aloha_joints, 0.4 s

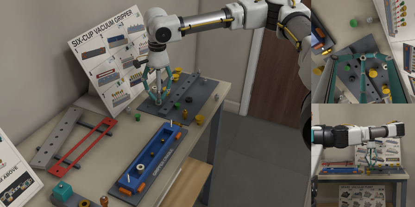R joints 106 67 -103 106 91 -84 97, 576 -405 29, 0 0 -100, 53 -85 0, 17, tips 0 -15 199, 13 7 199, -13 8 199. Torso joints 258. Base. Camera 149 383 659, 39 -71 -59, -88 -47 -2
[1.842, 1.167, -1.806, 1.852, 1.593, -1.462, 1.691, 0.10, 0.000, -0.015, 0.199, 0.013, 0.007, 0.199, -0.013, 0.008, 0.199, 0.258, 0.000, 0.000, 0.000]

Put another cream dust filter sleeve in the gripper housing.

[1.953, 1.153, -1.825, 2.038, 1.646, -1.505, 1.746, 0.01, 0.000, -0.009, 0.197, 0.003, 0.002, 0.196, -0.003, 0.002, 0.196, 0.253, 0.000, 0.000, 0.000]
